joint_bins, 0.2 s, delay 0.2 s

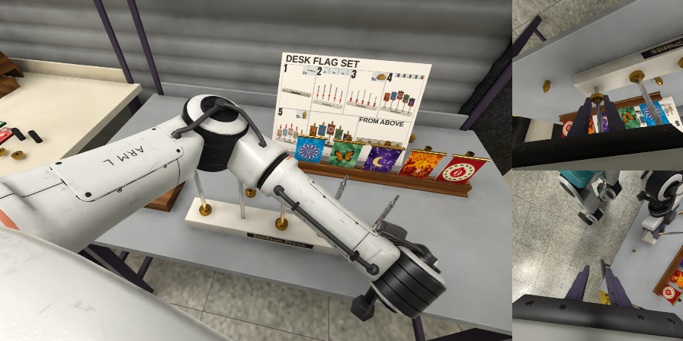R joints 133 81 -98 122 -64 115 -73, 300 -361 338, 0 1 -100, 87 49 0, 38. L joints 79 -5 -108 96 34 -87 109, 479 -92 79, 70 -2 -72, 3 100 0, 29. Torso joints 354. Base. Head 25 48. Camera 142 33 561, 61 28 -74, 42 -91 0

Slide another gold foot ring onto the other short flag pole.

128 128 128 128 128 128 128 76 126 127 127 126 126 129 128 2 128 128 128 128 128 128
